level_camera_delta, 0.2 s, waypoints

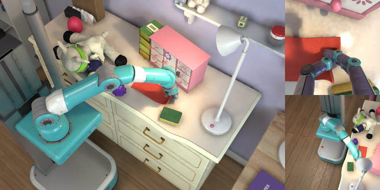R 140 1236 826, 19 96 21, 87 -7 -49, 0, tips 0 3 116, 10 -8 116, -10 5 122. Camera 2062, -1 83 56, 100 1 0

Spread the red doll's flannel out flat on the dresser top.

R502501499500500499532t500470506i500528507m500519501
